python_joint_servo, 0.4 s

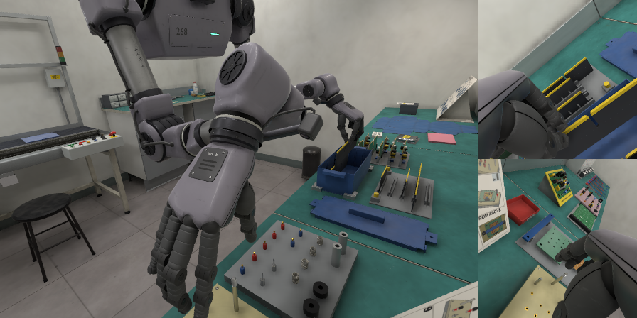R joints 15 -1 97 -39 -104 72, 466 -369 213, 0 0 -100, 11 -99 0, 96, tips 15 -12 123, 26 105 124, 5 106 125, -16 106 122, -40 102 103. L joints -17 29 120 21 -60 12, 412 365 157, 5 -1 -100, -100 6 -5, 0, tips 15 -41 123, 21 -52 126, 5 -52 124, -12 -43 55, -28 -40 51. Torso joints 588. Base. Camera 621 -521 427, -59 72 -36, 79 62 -6
right.servo_j([0.256, -0.017, 1.696, -0.683, -1.808, 1.251])
right.gripper.move(0.096)
right.move_thumb(0.015, -0.012, 0.123)
right.move_index(0.026, 0.105, 0.124)
right.move_middle(0.005, 0.106, 0.125)
right.move_ring(-0.016, 0.106, 0.122)
right.move_little(-0.040, 0.102, 0.103)
left.servo_j([-0.293, 0.505, 2.091, 0.362, -1.052, 0.210])
left.gripper.move(0.000)
left.move_thumb(0.015, -0.041, 0.123)
left.move_index(0.021, -0.052, 0.126)
left.move_middle(0.005, -0.052, 0.124)
left.move_ring(-0.012, -0.043, 0.055)
left.move_little(-0.028, -0.040, 0.051)
torso.move(0.588)
base.move(0.000, 0.000, 0.000)

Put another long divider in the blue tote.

right.servo_j([0.257, -0.017, 1.696, -0.682, -1.808, 1.252])
left.servo_j([-0.329, 0.517, 2.060, 0.372, -0.937, 0.227])
left.move_thumb(0.020, -0.073, 0.106)
left.move_index(0.019, -0.031, 0.116)
left.move_middle(0.005, -0.038, 0.116)
left.move_ring(-0.012, -0.042, 0.056)
left.move_little(-0.027, -0.040, 0.051)
